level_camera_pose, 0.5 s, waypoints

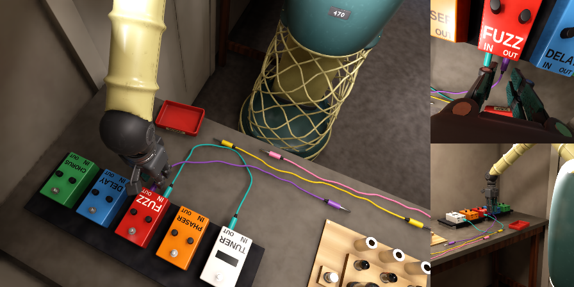R -137 625 235, 2 100 4, -90 0 43, 30. Camera 1575, 1 89 45, 100 -1 0
R466656309502600504410500543030

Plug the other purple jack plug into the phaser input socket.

R505652308500600500400500490032
